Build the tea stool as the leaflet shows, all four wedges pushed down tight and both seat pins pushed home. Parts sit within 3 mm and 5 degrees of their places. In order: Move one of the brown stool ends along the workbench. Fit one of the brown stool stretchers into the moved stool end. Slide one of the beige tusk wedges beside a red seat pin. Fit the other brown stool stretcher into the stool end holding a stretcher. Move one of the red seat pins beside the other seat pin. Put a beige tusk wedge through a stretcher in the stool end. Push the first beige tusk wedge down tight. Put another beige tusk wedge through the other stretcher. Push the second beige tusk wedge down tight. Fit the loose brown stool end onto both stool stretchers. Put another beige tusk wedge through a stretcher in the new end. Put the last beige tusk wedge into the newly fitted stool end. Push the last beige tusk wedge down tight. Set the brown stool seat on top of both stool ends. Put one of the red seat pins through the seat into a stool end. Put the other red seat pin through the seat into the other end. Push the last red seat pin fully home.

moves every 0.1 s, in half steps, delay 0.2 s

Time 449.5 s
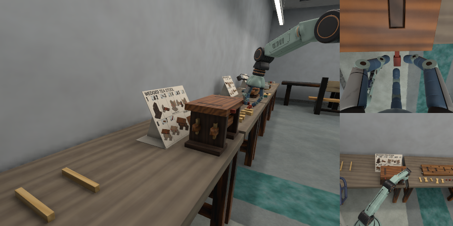C514 R612547508487599508589508545034t500475647i523513647m480511646e638465421

R525500486
R520502490501498497500
R511500495
R503500498
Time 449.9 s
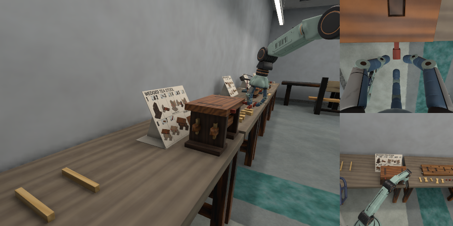C514 R616547506488599508589507546034t500475647i522513646m478512647e640463419

hold
Rt500505500i496498500m504498500
hold
Rt500505500i496498500m504497500
Rt500505500i496498500m504497500
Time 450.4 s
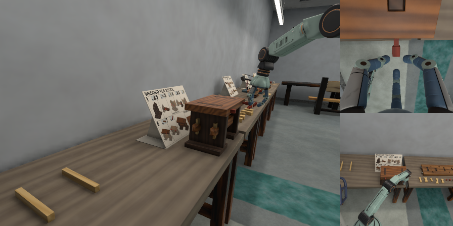C514 R617547505489599508588506546033t500476647i522513646m479512647e640461419

Rt500505500i496498500m504497500
Rt500505500i496498500m505498500
Rt500505500i496497500m505498500
Rt500505500i496497500m505498500
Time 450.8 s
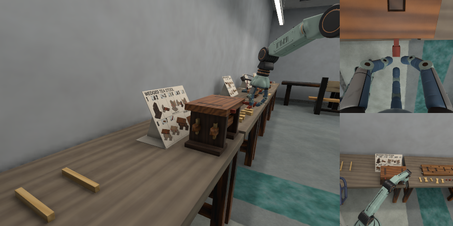C514 R617547505489599508588506546019t500483647i516510647m484509647e640461419

Rt500505500i496497500m505497500
Ri496498500
Rt500501499i499499499m502499499
Rt500505498i494497497m506496497
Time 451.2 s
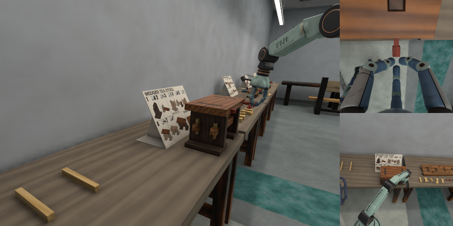C514 R617547505489599508588506546008t500489647i512507647m490506647e640461419

R498500501t500501500i498499500m501499500
R492498505t500502499i497498499m503498498
R483498511t500505498i494497497m506496496
R482500512t500499501i500500501m499500501
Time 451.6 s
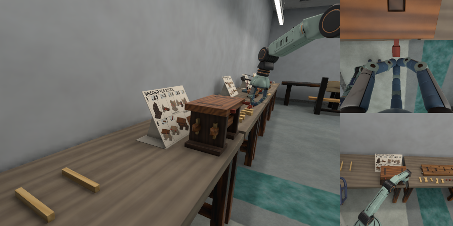C514 R617547505489599508588506546002t500492646i508505646m493504646e640462419

R484502513
R486500511
R487500509
R502498499
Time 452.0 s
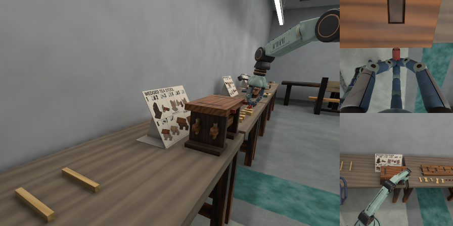C514 R613547508489599508588506546003t500491647i508505647m492505647e638466421

R516492492t500499500
R517474489
R510450493t500494500i505502500m496503500
R505430497t500490500i508505500m492505500
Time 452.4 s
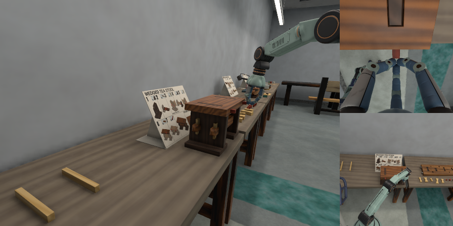C514 R614545507489599508588506546003t500491647i508505647m492505647e639463420

R502420499t500495500i504503500m496503500
R500416500t500487500i512507500m488507500
R497422499t500496500i505503500m495503500
R497442499t500488500i511506500m489506500
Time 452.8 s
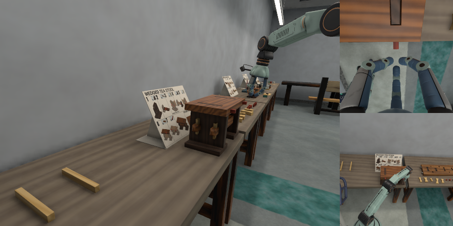C514 R615532507489599508588506546016t500483647i514508647m486508647e640460418

R497462499
R500482500
R500496500
hold
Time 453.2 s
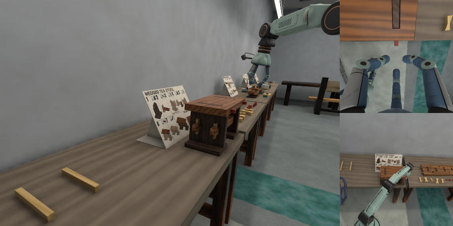C514 R615518507489599508588506546040t500471647i524514647m476514647e641459417

hold
hold
hold
hold
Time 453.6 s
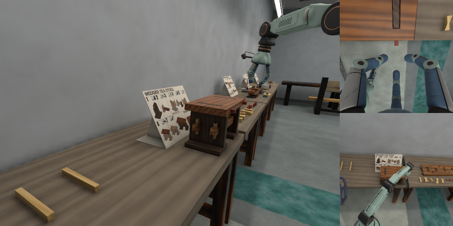C514 R615518507489599508588506546043t500470647i526515647m475515647e641459417

hold
hold
hold
hold
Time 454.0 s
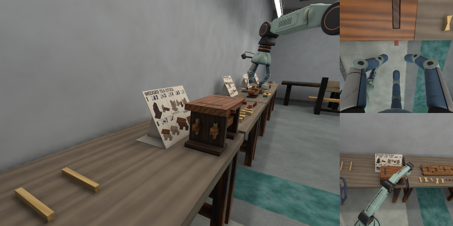C514 R615518507489599508588506546043t500470647i526515647m474515647e641459417

done
